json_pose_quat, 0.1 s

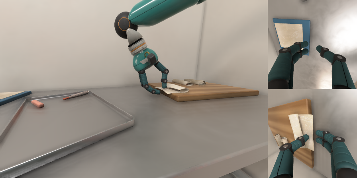R 521 -239 880, -5 -52 -85, 7 85 -52, 18, tips 0 -18 146, 12 17 147, -12 17 146. L 507 308 935, 19 0 -98, -98 1 -19, 21, tips 0 20 145, 12 -19 146, -12 -18 147. Base. Head -18 12. Camera 183 -29 955, 93 -30 -21, -31 -95 0
{"right": {"position": [0.521, -0.239, 0.880], "rotation": [0.013, -0.039, -0.961, 0.272], "gripper": 0.018, "thumb": [0.000, -0.018, 0.146], "index": [0.012, 0.017, 0.147], "middle": [-0.012, 0.017, 0.146]}, "left": {"position": [0.507, 0.308, 0.935], "rotation": [0.067, -0.701, 0.707, -0.070], "gripper": 0.021, "thumb": [0.000, 0.020, 0.145], "index": [0.012, -0.019, 0.146], "middle": [-0.012, -0.018, 0.147]}, "base": [0.000, 0.000, 0.000], "head": [-0.313, 0.209]}

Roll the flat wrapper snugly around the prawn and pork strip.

{"right": {"position": [0.520, -0.243, 0.879], "rotation": [0.014, -0.044, -0.961, 0.272], "middle": [-0.012, 0.017, 0.147]}, "left": {"gripper": 0.022, "middle": [-0.012, -0.018, 0.146]}}
